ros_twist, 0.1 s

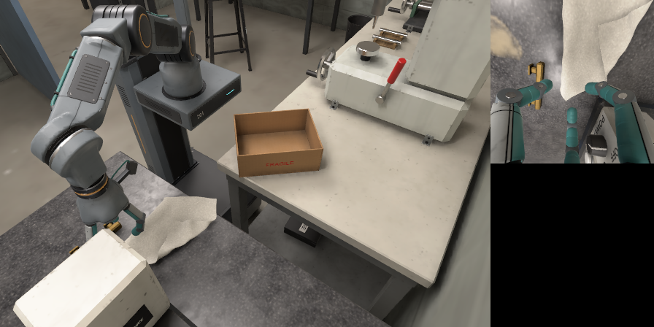R 424 -547 184, 1 -1 -100, 94 -33 1, 54, tips 0 -43 147, 27 16 147, -27 15 146. Camera 866 -655 771, -43 53 -73, 80 60 -3

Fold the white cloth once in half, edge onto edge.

twist: {linear: {x: 0.047, y: 0.213, z: 0.014}, angular: {x: -0.28, y: 0.09, z: 0.14}}
gripper: {position: 0.055}
thumb: {thumb_x: 0.000, thumb_y: 0.000, thumb_z: 0.000}
index: {index_x: 0.000, index_y: 0.000, index_z: 0.000}
middle: {middle_x: 0.000, middle_y: 0.000, middle_z: 0.000}
